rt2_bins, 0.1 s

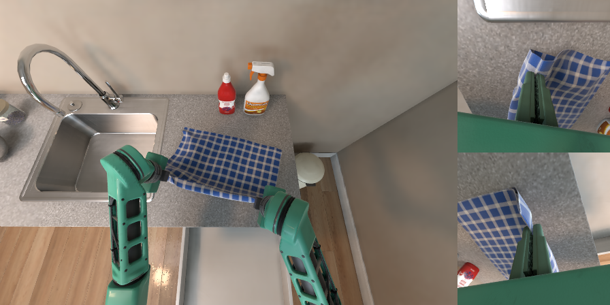R 304 -118 250, 19 0 -98, -95 26 -18, 2. L 399 228 250, 15 0 -99, 95 -26 15, 2. Base. Head 0 69. Camera 256 0 851, 36 0 -93, 0 -100 0

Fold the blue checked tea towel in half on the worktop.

0 139 125 141 128 124 127 242 140 125 141 128 125 128 241 128 128 128 128 128
